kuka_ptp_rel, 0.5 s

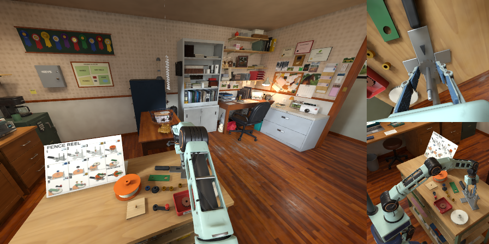R joints 16 56 7 60 -17 67 109, 642 -189 62, -7 -16 -98, 91 -41 0, 51. Torso joints 329. Camera 5 98 682, 84 -37 -39, -40 -92 0

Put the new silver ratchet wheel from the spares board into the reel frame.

PTP_REL {A1 -0.23, A2 1.77, A3 -0.48, A4 0.59, A5 0.00, A6 -2.36, A7 0.42}
GRIP(41.0)
